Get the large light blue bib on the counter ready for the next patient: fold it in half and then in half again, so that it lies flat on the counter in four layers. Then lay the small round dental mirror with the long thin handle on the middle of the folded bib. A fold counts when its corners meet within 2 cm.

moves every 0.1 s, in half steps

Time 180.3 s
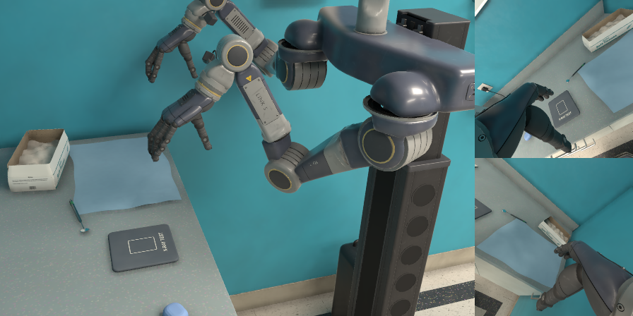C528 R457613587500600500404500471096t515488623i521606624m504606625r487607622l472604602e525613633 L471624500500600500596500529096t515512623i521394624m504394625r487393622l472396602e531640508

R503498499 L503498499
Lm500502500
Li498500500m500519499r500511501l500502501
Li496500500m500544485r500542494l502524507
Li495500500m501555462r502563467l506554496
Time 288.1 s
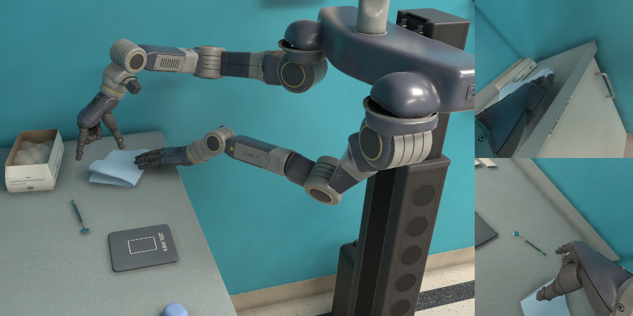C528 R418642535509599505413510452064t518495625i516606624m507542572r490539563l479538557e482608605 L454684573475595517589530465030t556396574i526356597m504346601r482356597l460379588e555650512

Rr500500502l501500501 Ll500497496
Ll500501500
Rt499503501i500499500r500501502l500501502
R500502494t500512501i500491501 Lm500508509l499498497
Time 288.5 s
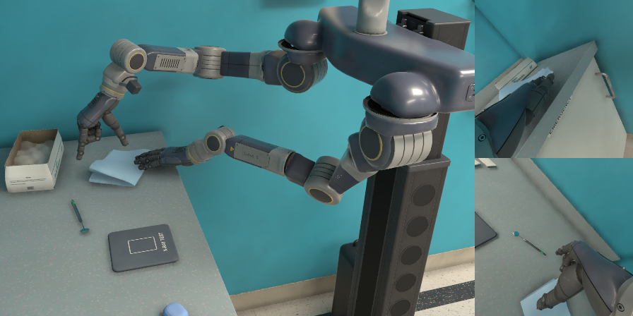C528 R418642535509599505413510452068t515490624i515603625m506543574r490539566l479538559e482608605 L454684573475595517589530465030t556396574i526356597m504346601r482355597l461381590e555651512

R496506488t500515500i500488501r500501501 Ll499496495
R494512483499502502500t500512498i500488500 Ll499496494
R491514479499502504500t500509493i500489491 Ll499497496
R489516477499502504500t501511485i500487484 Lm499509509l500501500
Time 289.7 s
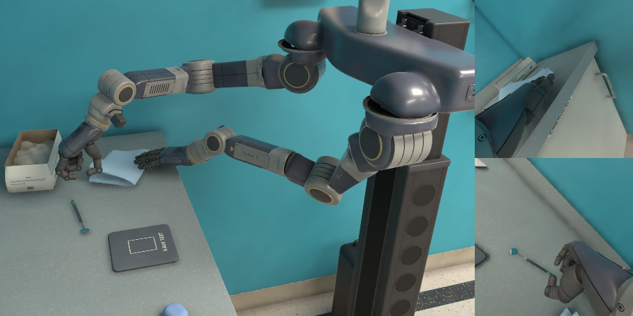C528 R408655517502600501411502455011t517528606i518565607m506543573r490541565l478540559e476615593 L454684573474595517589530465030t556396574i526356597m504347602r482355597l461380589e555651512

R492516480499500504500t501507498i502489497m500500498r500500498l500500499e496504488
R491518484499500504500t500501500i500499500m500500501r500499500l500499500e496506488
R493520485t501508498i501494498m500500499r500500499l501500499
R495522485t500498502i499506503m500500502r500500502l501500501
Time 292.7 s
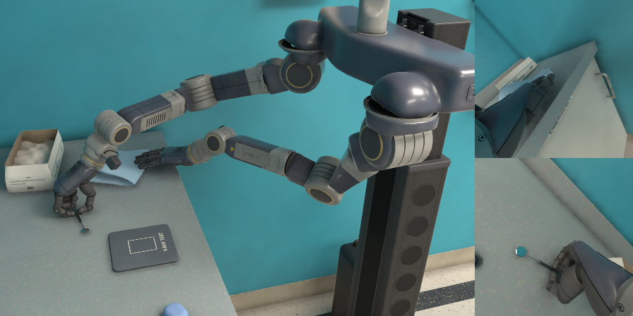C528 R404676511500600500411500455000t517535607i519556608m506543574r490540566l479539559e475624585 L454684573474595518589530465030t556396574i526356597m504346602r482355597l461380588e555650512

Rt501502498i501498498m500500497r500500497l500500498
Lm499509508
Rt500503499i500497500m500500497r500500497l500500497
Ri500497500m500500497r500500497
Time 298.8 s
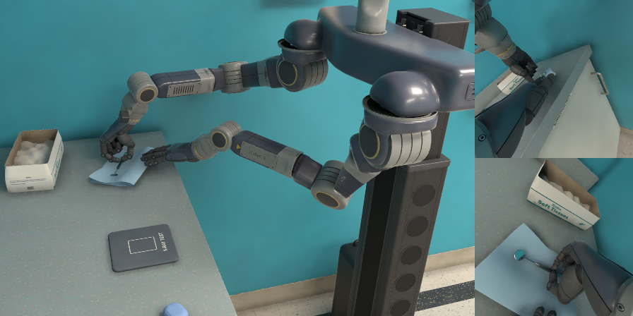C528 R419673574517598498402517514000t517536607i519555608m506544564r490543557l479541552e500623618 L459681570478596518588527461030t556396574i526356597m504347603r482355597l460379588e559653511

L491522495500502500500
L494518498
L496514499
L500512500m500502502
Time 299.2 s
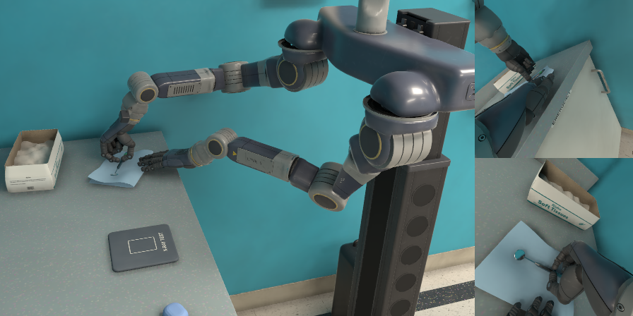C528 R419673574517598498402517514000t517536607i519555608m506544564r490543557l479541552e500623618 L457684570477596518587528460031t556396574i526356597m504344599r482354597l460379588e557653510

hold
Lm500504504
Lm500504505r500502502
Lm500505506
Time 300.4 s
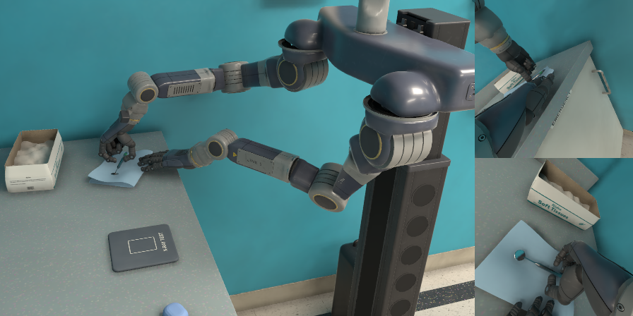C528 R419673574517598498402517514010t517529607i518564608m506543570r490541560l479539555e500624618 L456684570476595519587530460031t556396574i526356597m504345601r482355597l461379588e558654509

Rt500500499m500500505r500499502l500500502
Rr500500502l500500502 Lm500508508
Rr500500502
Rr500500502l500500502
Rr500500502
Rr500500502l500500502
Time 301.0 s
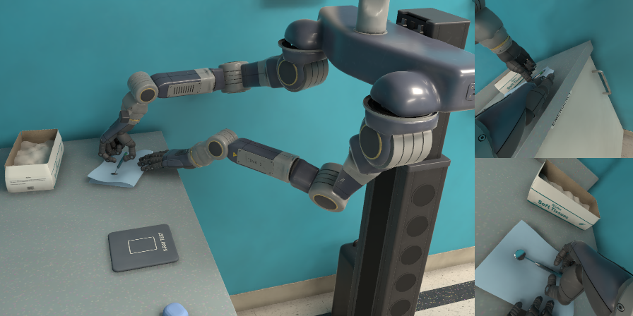C528 R419673574517598498402517514010t517529606i518565608m506543574r490540564l478539558e500624618 L456684570476595519587530460030t556396574i526356597m504346601r482356598l461379588e558654509

R501490498r500500502 Lm500508508r500501501
R501476498l501500501
R500460500
R497446503e492470505
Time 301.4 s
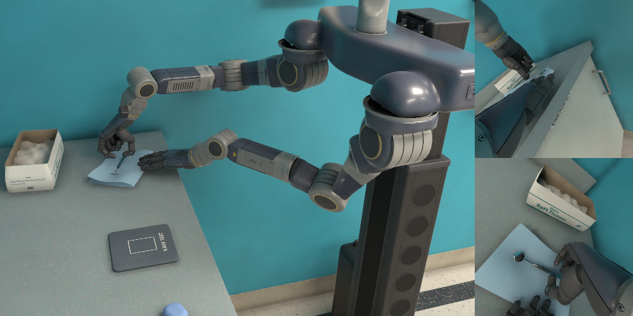C528 R419668574517598498402517514010t517529606i518565608m506543574r490540566l479539560e499622619 L456684570476595519587530460030t556396574i526356597m505346601r482356598l461379588e558654509

R495442513499496502500e495466509
R491444529501490503500 Lm500508509
R490446545500486504500
R488444555500482506500 Lr500501501l500501501
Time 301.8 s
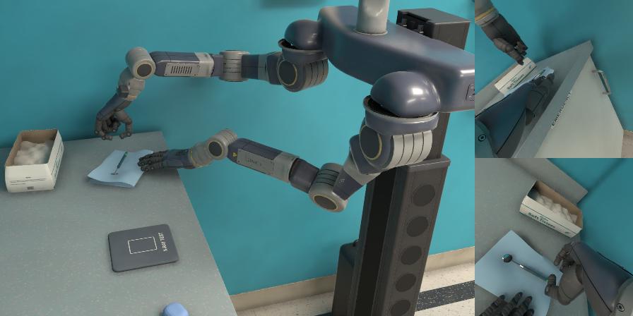C528 R416656580515599499401515507010t517529606i518565608m506543574r490540566l479539560e500615621 L456684570476595519587530460030t556396574i526356597m505346601r482356598l461379588e558654509

R487442563500480506500 Ll499498497
R486442565500480506500
R490456550500484506500e509482510
R496478522e504486506 Lr500500501
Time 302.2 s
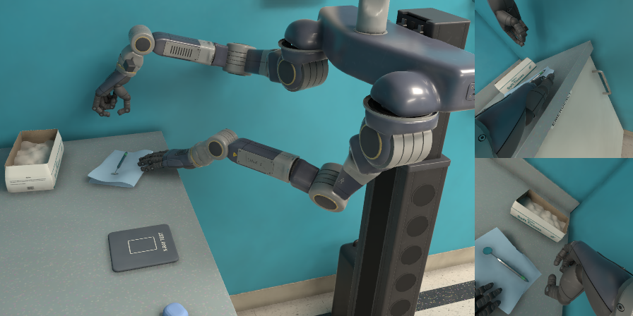C528 R413645594511599500401511493010t517529606i518565608m506543574r490540566l479539560e503611625 L456684570476595519587530460030t556396574i526356597m504346602r482356598l460380588e558654509

Lr501500500
Lr500501500
Lm499509509r500501500
Lr500501501
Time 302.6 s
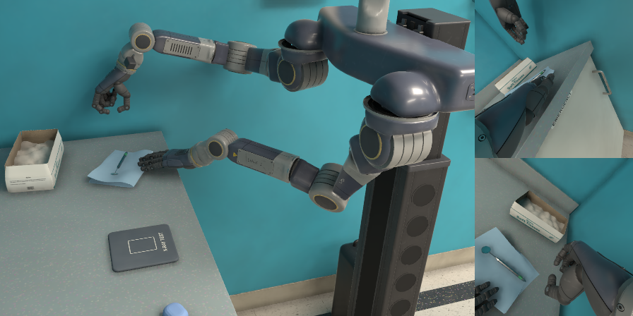C528 R413644594510599501401510492010t517529606i518565608m506543574r490540566l479539560e504610625 L456684570476595519587530460030t556396574i526356597m505347602r483356599l460379588e558654509

L505500498r500501500
L503488497r500501499
L503476497r500501499e496484516
L503464497m500504504r499496494
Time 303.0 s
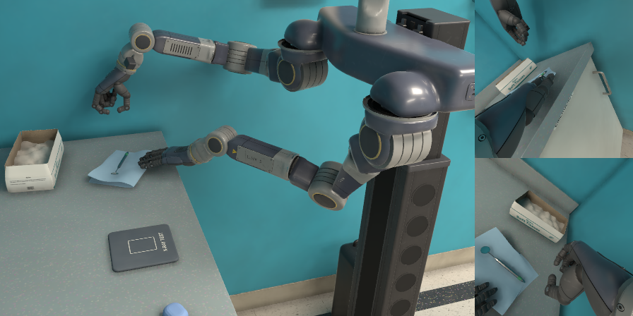C528 R413644594510599501401510492010t517529606i518565608m506543574r490540566l479539560e504610625 L456681569477596518587528460027t556396574i526356597m504352608r483360603l460379588e558653511

L511454493501498498500m500501501r499495494
L519450484500494500500m500495495
L532454471500490500500m500493493r500497496
L546460457500486500500r500501500
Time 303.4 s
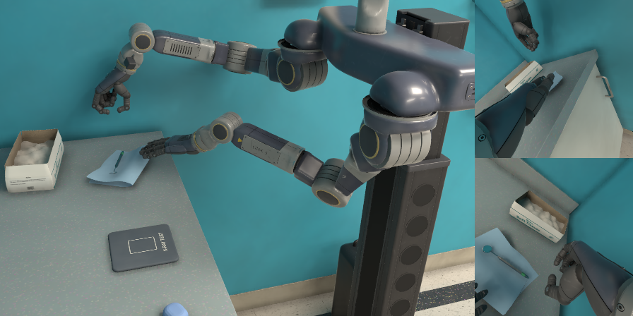C528 R413644594510599501401510492010t517529606i518565608m506543574r490540566l479539560e504610625 L460671566477596517589528464029t556396574i526356597m504350605r482357600l460379588e561652512

L553464449498484499500l500501501e534526478
L554462445498482499500r500497496l500498497e518534462
L555462444500482500500e507536453
L554464445501482498500e501530456
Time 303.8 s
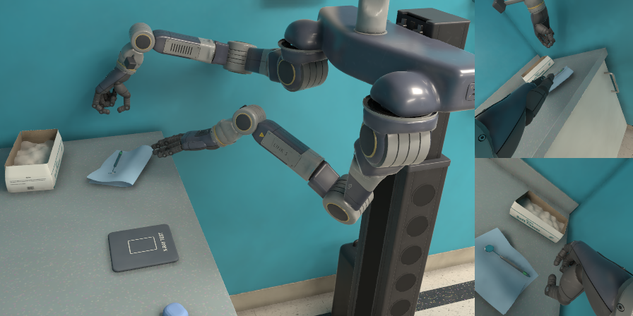C528 R413644594510599501401510492010t517529606i518565608m506543574r490540566l479539560e504610625 L471663554474596514593528476030t556396574i526356597m504347603r483359603l461380589e567660503

L539474463501488498500e498518471
R503498499 L516490485
hold
L503500499498500499500
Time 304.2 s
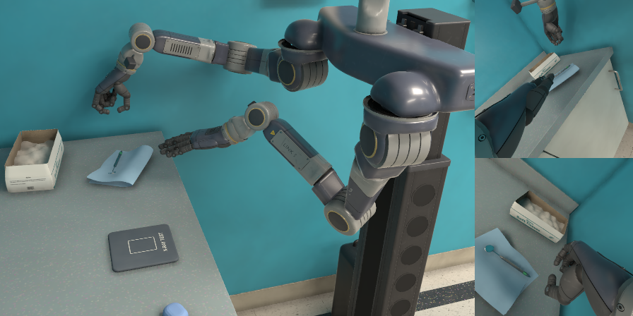C528 R413644594510599501401510492010t517529606i518565608m506543574r490540566l479539560e504610625 L476660550474596513594528481030t556396574i526356597m504347603r483358602l461379588e567662499

hold
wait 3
R503496497
hold
hold
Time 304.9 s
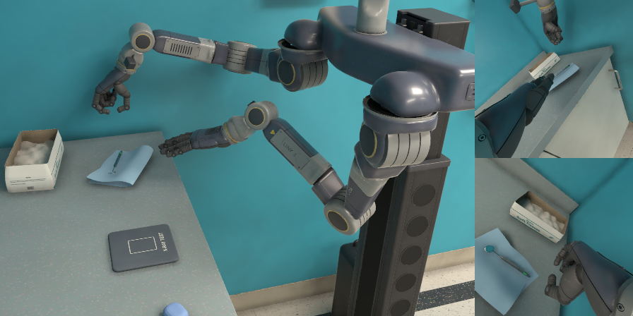C528 R413644594510599501401510492010t517529606i518565608m506543574r490540566l479539560e504610625 L476660550475596512594528481030t556396574i526356597m504347603r483358602l461379588e566662500

R505512481
R508526462501502503500
R508534450500504504500
R510540444499506504500
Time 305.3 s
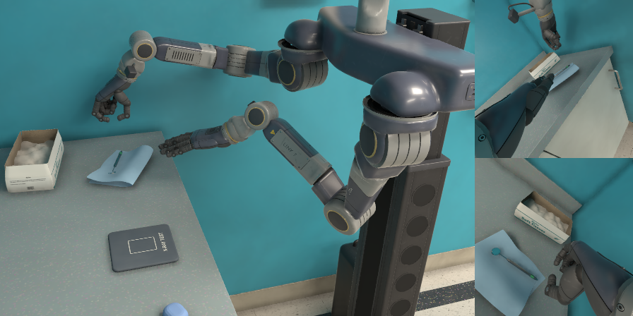C528 R414649587509600501401509494010t517529606i518565608m506543574r490540566l479539560e503614624 L476660550475596512594528481030t556396574i526356597m504347603r483358602l461379588e566662500

R510544444499506502500
R510544450501504503500e493522489
R508546462e498518493 Ll500501501
R508546473 Ll499498497
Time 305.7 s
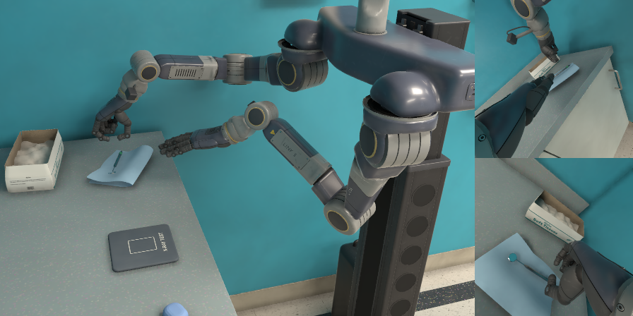C528 R415659577507600500400507497010t517529606i518565608m506543574r490540566l479539560e502619622 L476660550475596512594528481030t556396574i526356597m504347603r483358602l461380588e566662500

R506540483
R506530489
R504514495
R503504497
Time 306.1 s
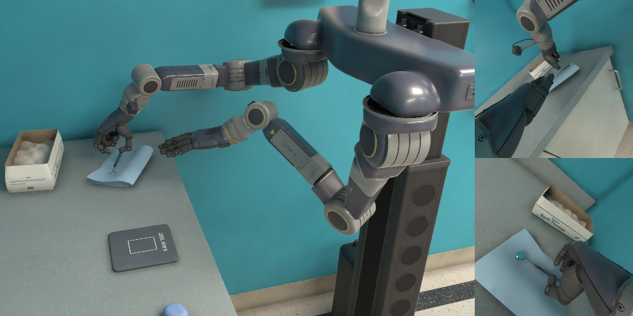C528 R416666574507600500400507497010t517529606i518565608m506543574r490540566l479539560e502623620 L476660550475596512594528481030t556396574i526356597m504347603r483358602l460379588e566662500

hold
Ll500498497
R503500499
R503516499499500504500
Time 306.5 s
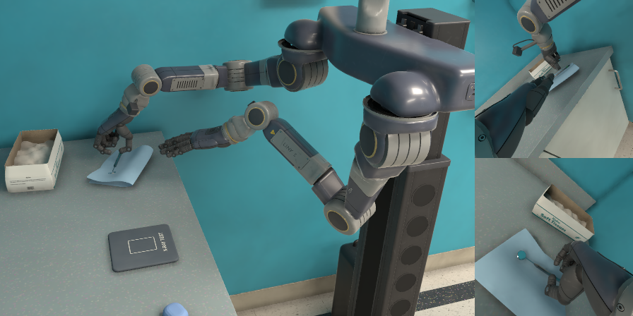C528 R416667574507600500400507497010t517529606i518565608m506543574r490540566l479539560e502623620 L476660550475596512594528481030t556396574i526356597m504347603r483358602l461380588e566662500

R503534499500500506500
R502536501
R502528501500500504500
R503514499
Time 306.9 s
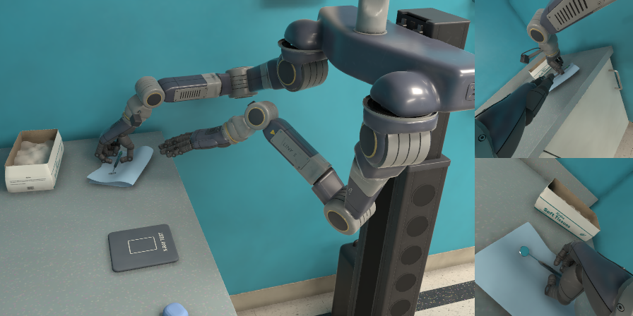C528 R416675575503600500400504497010t517529606i518565608m506543574r490540566l479539560e505628620 L476660550475596512594528481030t556396574i526356597m504347603r483358602l461380588e566662500

R503502499
hold
hold
Rt500505500i500495500
hold
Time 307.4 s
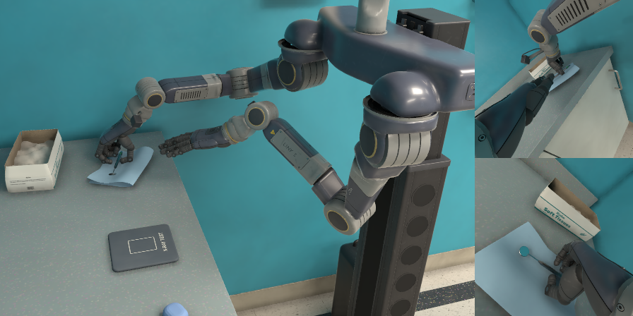C528 R416675575503600500400503497009t517530606i518564608m506543574r490540566l479539560e506629620 L476660550475596512594528481030t556396574i526356597m504347603r483358602l461380588e566662500

Ri500494500
Ri501494500
Rt500501500i501494500
Rt500501500i501494500
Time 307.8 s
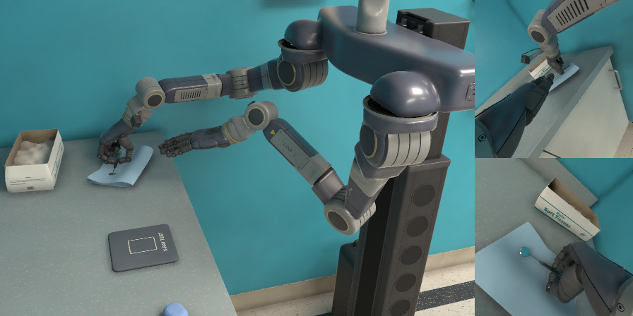C528 R416675575503600500400503497001t517534607i519557609m506543574r490540566l479539560e505629620 L476660550475596512594528481030t556396574i526356597m504347603r483358602l461379588e566662500

Rt500503500i501494499
Rt500501499i500497498
Rt501504498i501495497m500500497r500500497l500500498
Rt501505497i501495497
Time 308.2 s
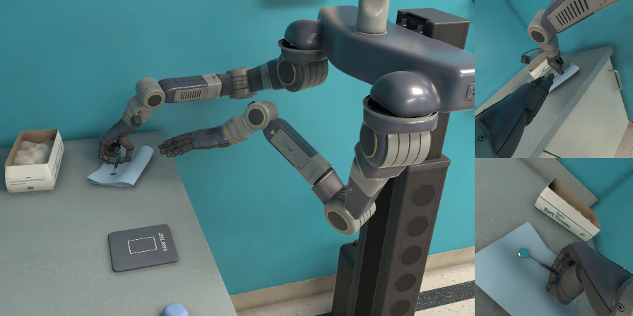C528 R416675575503600500400503497000t517534607i519554608m506543573r490540565l479539559e505629620 L476660550475596512594528481030t556396574i526356597m504347603r483358601l461379588e566662500

Rm500500497r500500497l501500497
Rm500500497r500500497
Rm500500497r500500497l501500498
Rm500500497r500500497l500500498
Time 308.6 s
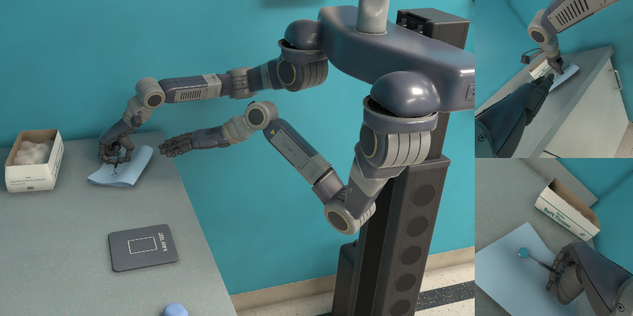C528 R416675575503600500400503497000t518535606i519554608m506543569r490540561l479539556e505629620 L476660550475596512594528481030t556396574i526356597m504347603r483358601l461379588e566662500

hold
R503494499m500500497r500501498l500500498
R503488499e495488502
R501482498
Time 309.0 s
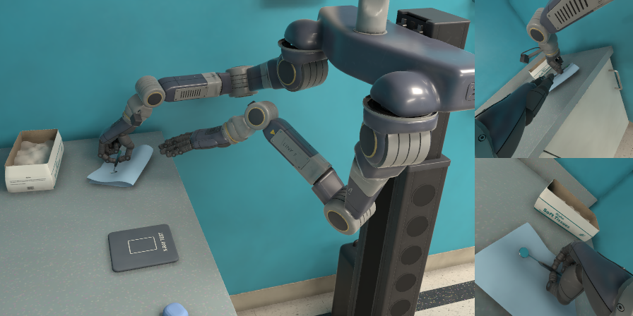C528 R416673575503600500400503497000t518535606i519554608m507543565r491541559l479539554e505627620 L476660550474596512594528481030t556396574i526356597m504347603r483358601l461379588e566662499

R501480498501500498500m500501499r499501498l500501499
R503476497 Ll500501501
R505474498501496498500 Ll499498497
R507480498499494497500
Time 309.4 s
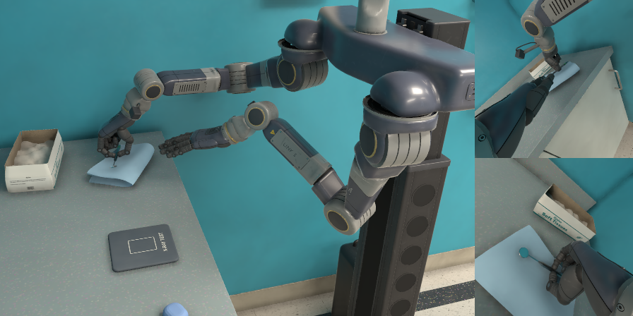C528 R416669574505600501400505495000t518535606i519554608m507544565r490542557l478540553e504625621 L476660550475596512594528481030t556396574i526356597m504347603r483358601l461380589e567662499

R504488500
R503496499500498500500
hold
Ll500498497
hold
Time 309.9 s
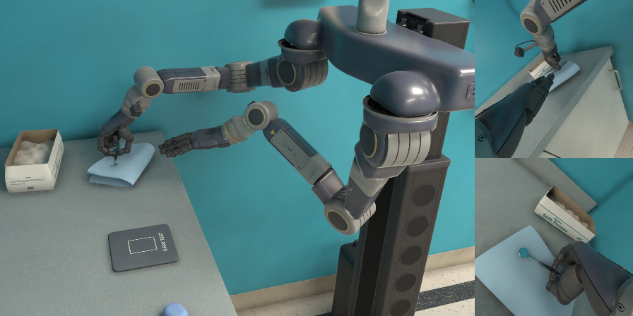C528 R416668574505600500400505494000t518535606i519554608m507544565r490542557l478540553e504624621 L476660550475596512594528481030t556396574i526356597m504347603r483358601l460379588e567662499

R505498498500498500500 Lr500501500
R514496490503490499500 Lr499497496
R525496484506480496500
R531496479507472494500
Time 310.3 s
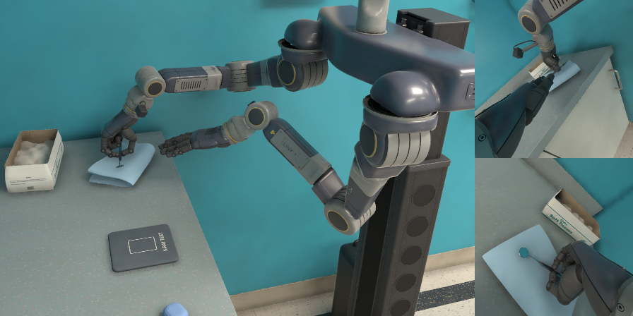C528 R420668572507600504402508483000t518535606i519554608m507544565r490542557l478540553e504624621 L476660550475596512594528481030t556396574i526356597m504347603r482358602l461380588e567662499

R532496478507472494500
R524504481506476496500e499490504 Lr500497496
R512514490504482495500
R501520496501490496500
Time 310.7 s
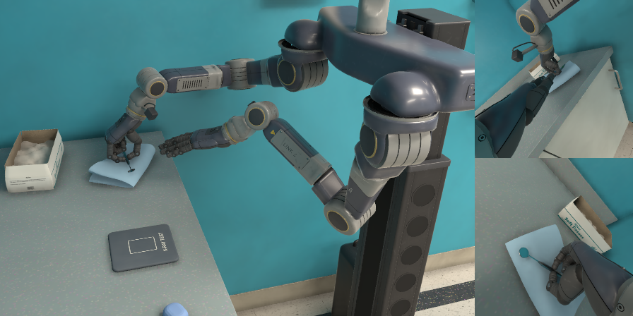C528 R423670569510599509406512468000t518535606i519554608m507544565r490542557l478540553e504622622 L476660550474596512594528481030t556396574i526356597m504347603r483358601l461380588e566662500

R493522502500496500500
R490520503
R490516505498500499500
R495510502496500499500
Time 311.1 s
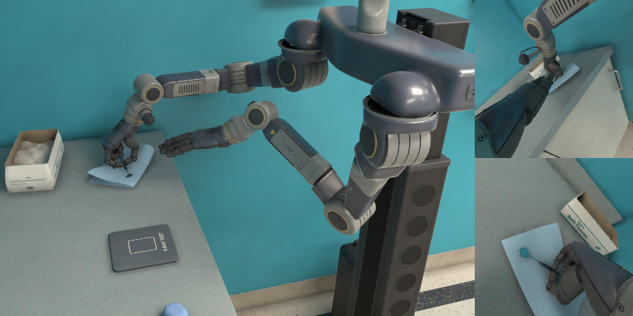C528 R421674570511599508407513467000t518535606i519554608m507544565r490542557l478540553e504624621 L476660550474596512594528481030t556396574i526356597m504347603r483358601l461380588e566662500

R499504502496502500500
hold
R502498501500500500500
hold
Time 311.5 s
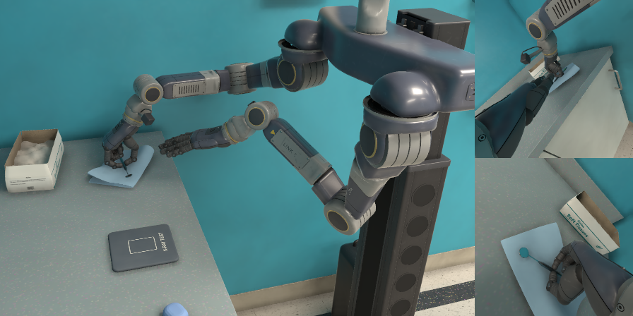C528 R421675571511599506406512467000t518535606i519554608m507544565r490542557l478540553e504625621 L476660550474596512594528481030t556396574i526356597m504347603r483358601l461379588e566662500

hold
Rr500501500l500501499
Rt500502499i500499498m500500502r500500502l500500501
Rt500498500i499506499m500500506r500498503l500500503
Rt500495500i499510499m500498508r500499505l501497505
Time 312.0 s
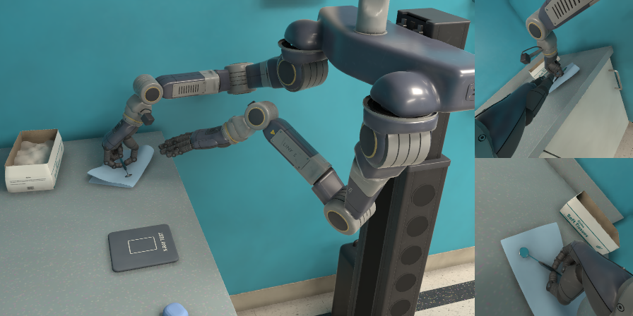C528 R421675571511599506406512467000t518535606i519556608m507544567r490541559l478541554e504625621 L476660550475596512594528481030t556396574i526356597m504347603r483358601l461379588e566662500

Rt500494501i499510500m500498505l501499505
Rm500499503r500500502l501499504
Rm500501502r500500502
Rr500500502
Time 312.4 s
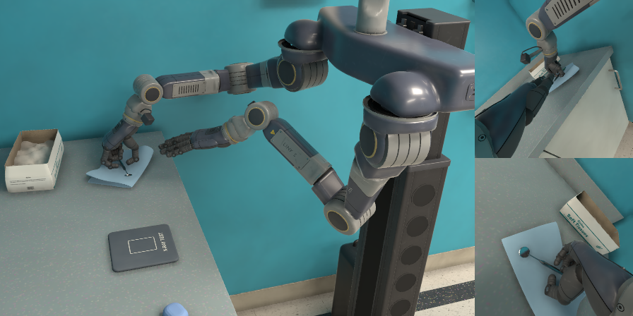C528 R421675571511599506406512467010t517529607i518565608m507543573r490541564l479539559e504625621 L476660550475596512594528481030t556396574i526356597m504347603r483358601l461379588e566662500

Ri499500500r500500502
Rr500500502
Ll500501501
Ll500498497
R501496498
R501484498
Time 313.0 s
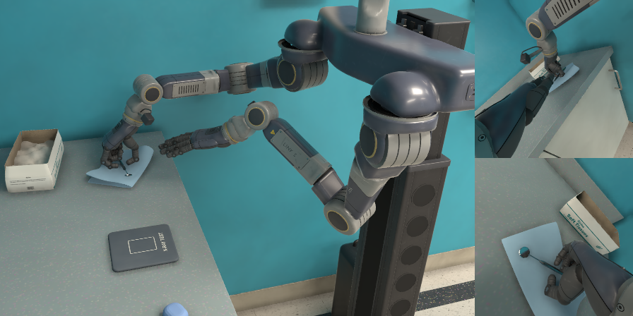C528 R421675571511599506406512467011t518529607i517565608m507543574r490541566l479539559e504625621 L476660550475596512594528481030t556396574i526356597m504347603r483358601l461380589e566662500

R501468498500502500500
R500452500500504500500i500499500
R498444506498504499500e493468508 Ll499498497
R494446521498506499500t500501499
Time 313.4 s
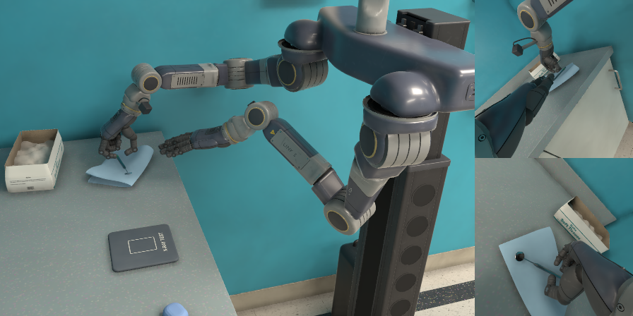C528 R420665571511599506406512469011t518529607i518565608m507543574r490541566l479539559e503620622 L476660550475596512594528481030t556396574i526356597m504347603r483358601l461379588e566662500

R492448540499510502500
R488450555499514502500
R486448565497516501500
R486446567497516501500
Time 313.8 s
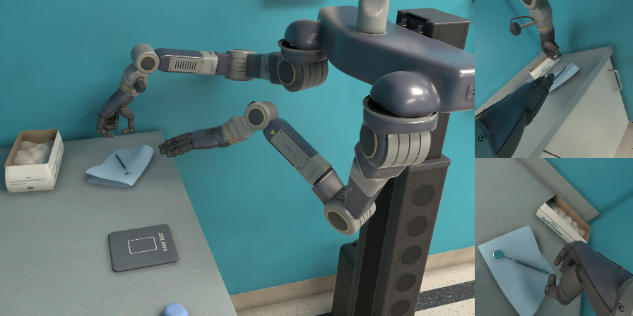C528 R417654583511599503403511478010t518529606i518564608m507543574r490541566l479539559e504615624 L476660550475596512594528481030t556396574i526356597m504347603r483358601l461380588e566662500

R487450563499516502500e505470510
R492468538500510500500
hold
hold
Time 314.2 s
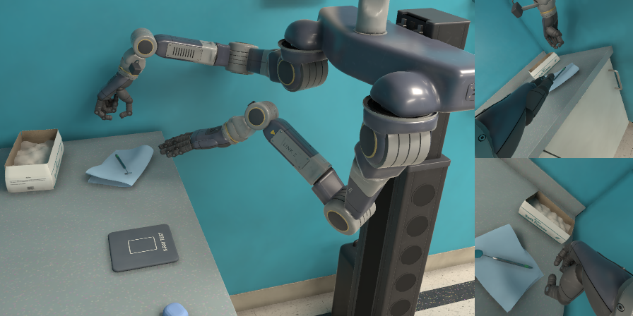C528 R415647592511599502402511485010t518529606i518564608m507543574r490541566l479539559e505611626 L476660550474596512594528481030t556396574i526356597m504347603r483358601l461380588e566662500

hold
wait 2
Rt500499501i500501502
R503498499t500493509i498509511
Rt501479517i497525517
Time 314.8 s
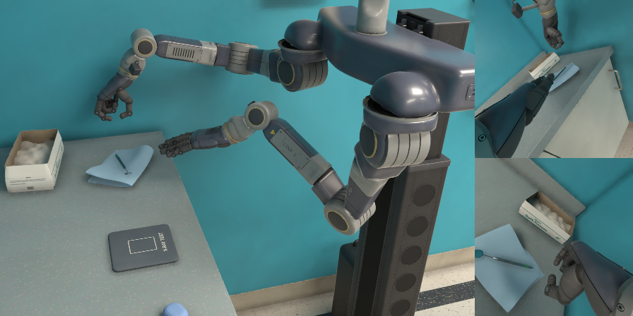C528 R415648591511599502402511485013t518528609i517567612m507543574r490541566l479539559e505611625 L476660550474596512594528481030t556396574i526356597m504347603r483358601l461380588e566662500

Rt500469516i498533513
Rt500470509i500526505
Rt499479501i501513500
Rt497489499i500507499
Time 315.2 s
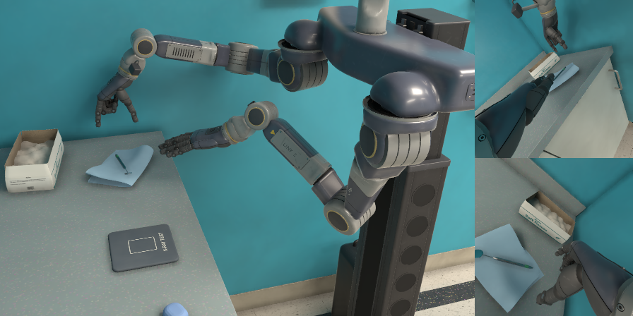C528 R415648591511599502402511485065t518493624i515602625m507544574r490541566l479539559e505611625 L476660550475596512594528481030t556396574i526356597m504347603r483358601l461379588e566662500

Ri500504499
Rt498498499 Lr500501500
Rt499505501i500497501 Lr500497496
R503500499499506502500t500515501i500489501
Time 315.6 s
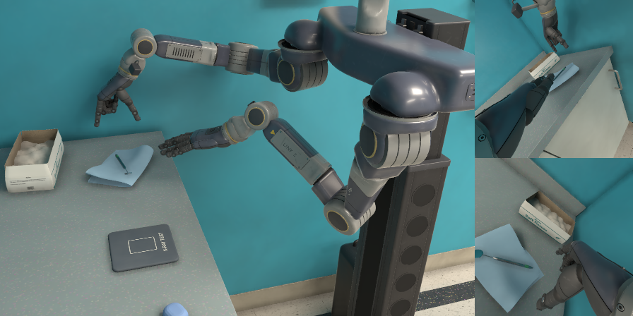C528 R415648591511599502402511485070t515489623i515605624m507544574r490541566l479539559e505611625 L476660550475596512594528481030t556396574i526356597m504347603r483360603l461379588e566662500

R502502501499516502500t500516501i500489501
R502504501501520503500t500513500i500488500
R503504499500520504500t500513500i500488500
R504502500499518504500t500514500i500487500
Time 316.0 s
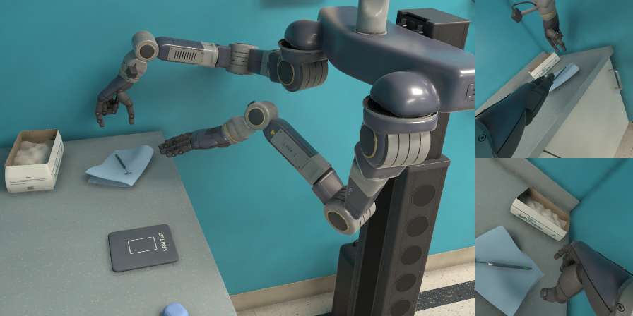C528 R415649592509600500400509499043t515508624i515588625m507544574r490541566l479539559e505612626 L476660550475596512594528481030t556396574i526356597m504347603r483358601l461379588e566662500

R504502501499518502500t500514500i500488500
R502504501501520503500t500511500i500488500
R503504499501520503500t500508500i500488500 Ll500501501
R503504499501518503500t500508500i500488500e498496499 Ll500498497
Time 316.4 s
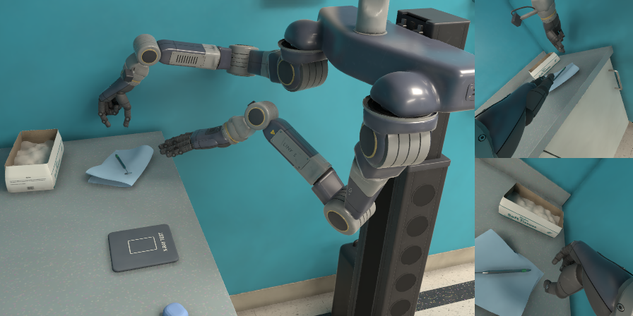C528 R415650592507600499401507513020t515523624i515572625m507544574r490541566l479539559e506613626 L476660550475596512594528481030t556396574i526356597m504347603r483358601l461380588e566662500

R503504499501518503500t501505499i501493499
R502502501501520503500t500499500i500498500
R504504501501520503500t500502499i500496499
R503504499501518503500t501516496i502484495m500500498r500500498l500501498
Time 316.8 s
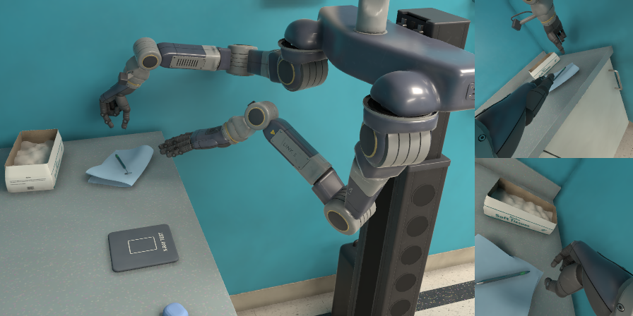C528 R415651592505600499404505528014t515526624i515566625m507544574r490541566l479539559e505613625 L476660550475596512594528481030t556396574i526356597m504347603r483358601l461379588e567662499

R503504499501518503500t500503500i500499500m499500500r500499500l500500501 Ll499498497
R503502499501518503500t501508498i501493498m500500499r500500499l500500499
R503502499501520503500t499493502i498509503m500500501r500500501l500500501
R503504499501520503500m500500501r500500501
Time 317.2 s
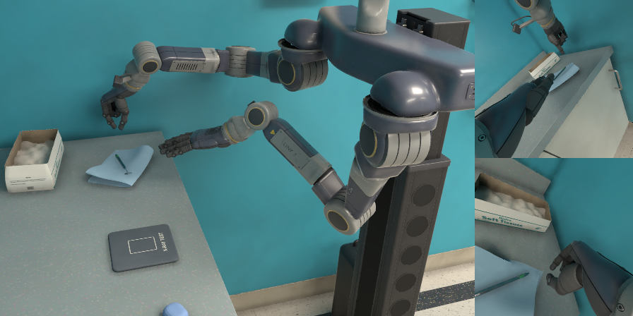C528 R414652593503600499409503542001t516535622i516558623m506544573r490540565l478539559e503613624 L476660550475596512594528481030t556396574i526356597m504347603r483358601l461380588e567662499

R502506501501520503500e489498494
R502508501501518503500 Lr500501500
R503508499501518503500 Lr500497496
R504512500502520501500
